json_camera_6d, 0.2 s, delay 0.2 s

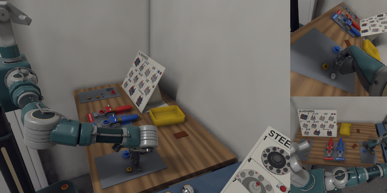R -40 269 851, 1 89 45, -33 -43 84, 8, tips 15 34 125, 24 57 126, 6 57 126, -10 40 62, -21 40 55. Base. Camera 1530, -1 -89 -46
{"arm": {"position": [-0.040, 0.269, 0.851], "rotation": [-0.943, 0.160, -0.293, -0.333, -0.426, 0.841], "gripper": 0.008, "thumb": [0.015, 0.034, 0.125], "index": [0.024, 0.057, 0.126], "middle": [0.006, 0.057, 0.126], "ring": [-0.010, 0.040, 0.062], "little": [-0.021, 0.040, 0.055]}, "base": [0.000, 0.000, 0.000]}

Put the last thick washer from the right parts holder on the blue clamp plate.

{"arm": {"position": [-0.042, 0.248, 0.846], "rotation": [-0.943, 0.159, -0.293, -0.333, -0.426, 0.841], "gripper": 0.000, "thumb": [0.016, 0.041, 0.123], "index": [0.023, 0.053, 0.125], "middle": [0.006, 0.054, 0.124], "ring": [-0.010, 0.041, 0.060], "little": [-0.021, 0.041, 0.054]}, "base": [0.000, 0.000, 0.000]}
